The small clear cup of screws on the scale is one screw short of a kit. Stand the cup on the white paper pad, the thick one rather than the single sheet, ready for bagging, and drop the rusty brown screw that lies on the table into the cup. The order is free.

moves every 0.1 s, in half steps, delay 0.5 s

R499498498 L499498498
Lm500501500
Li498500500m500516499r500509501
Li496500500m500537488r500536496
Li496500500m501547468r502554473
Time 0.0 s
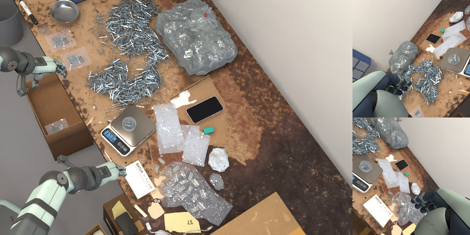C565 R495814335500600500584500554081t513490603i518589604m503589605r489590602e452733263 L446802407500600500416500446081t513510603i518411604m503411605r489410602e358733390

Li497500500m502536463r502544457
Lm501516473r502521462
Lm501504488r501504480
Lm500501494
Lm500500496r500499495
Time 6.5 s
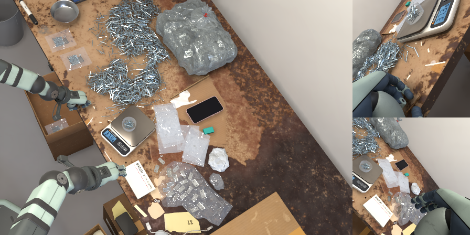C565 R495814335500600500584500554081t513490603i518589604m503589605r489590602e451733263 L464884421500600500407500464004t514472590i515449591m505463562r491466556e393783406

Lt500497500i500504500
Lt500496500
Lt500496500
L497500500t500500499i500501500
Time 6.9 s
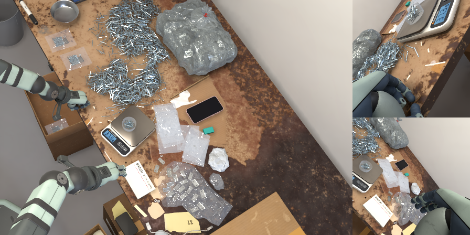C565 R495814335500600500584500554081t513490603i518589604m503589605r489590602e452733263 L464884421500600500407500464000t514470590i516453591m505463562r491466556e393783406

Lt501498498i501503498m500500499r500500498
L499502498i501504498m500500497
Lt501497499i501504498r500500497
L497500497m500500497
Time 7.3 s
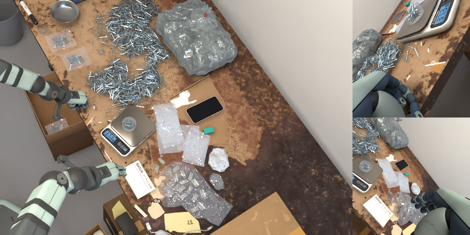C565 R495814335500600500584500554081t513490603i518589604m503589605r489590602e452733263 L464884421500600500407500464000t514467591i516456592m505463562r491466556e393783406

L497498497m500500497r500500498
L499490498r500500498
L499482498t500497498m500500497r500500498
L499476496
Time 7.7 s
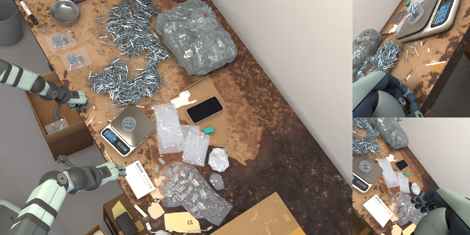C565 R495814335500600500584500554081t513490603i518589604m503589605r489590602e452733263 L464884421500600500407500464000t515468590i516457591m505463560r491466553e393783406

L500472494t500496498m500500498r500499498
L507468496502500496500
L516462494502500493500
L526452491502500493500
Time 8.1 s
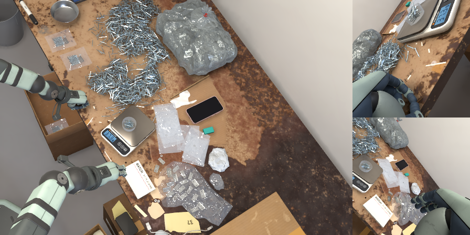C565 R495814335500600500584500554081t513490603i518589604m503589605r489590602e451733263 L464882421500600500407500464000t515467590i517457592m505463557r491466551e392781407

L538450483502502493500i500504498m500499499r500499499
L557452475503502492500
L573460469503502492500
L581476465503500492500
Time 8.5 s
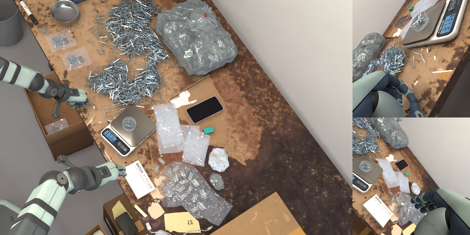C565 R495814335500600500584500554081t513490603i518589604m503589605r489590602e451733263 L465876421502600501407503464000t515467590i517457592m505463555r491465549e391777406

L582492466503500492500
L585498467503502492500
L585502467503502492500
L580504468505502490500
